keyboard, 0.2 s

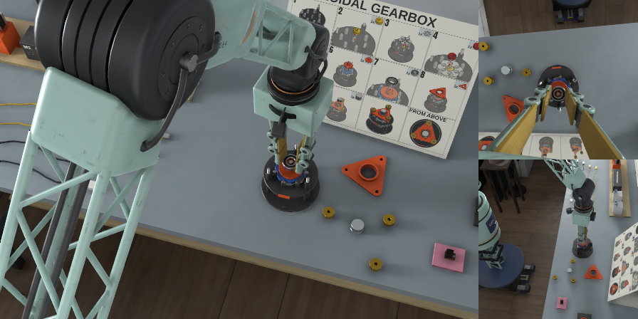R 45 1080 652, 0 100 0, -87 0 49, 33. Camera 1204, -5 86 51, 100 6 0

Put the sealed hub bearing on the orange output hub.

> f9 x11
